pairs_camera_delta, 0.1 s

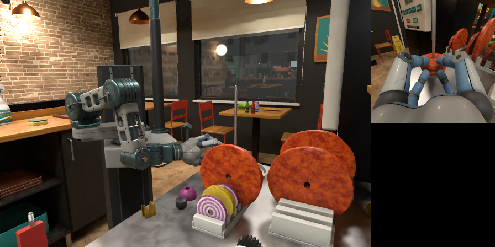R 134 102 946, 96 -2 29, 19 82 -55, 31, tips 0 -24 155, 24 0 155, 0 26 156, -26 0 156. Base. Camera 382, -3 -98 -19

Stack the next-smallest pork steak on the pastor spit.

position x=-20 y=+3 z=-12 rotation rx=-0.4 ry=-1.8 rz=+0.7 grip=-1 thumb thumb_x=+0 thumb_y=+0 thumb_z=+0 index index_x=+1 index_y=+0 index_z=+0 middle middle_x=+0 middle_y=+0 middle_z=-1 ring ring_x=+0 ring_y=+0 ring_z=+0
